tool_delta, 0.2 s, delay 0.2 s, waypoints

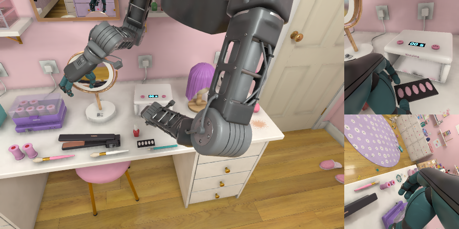R -313 432 611, -25 92 30, -79 -1 -61, 60, tips 15 9 124, 24 84 125, 6 84 125, -10 40 66. L -44 660 703, 32 89 34, 71 1 -71, 22, tips 17 -21 107, 17 -71 108, 6 -45 63, -10 -43 56. Base. Camera 730, 3 66 75, 100 -4 0

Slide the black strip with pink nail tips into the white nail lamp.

R500500500500500500499t499499500i500500500m500500500r500500500 L507490493515500471485t500493498i501507497m500500500r500500500 B500500500
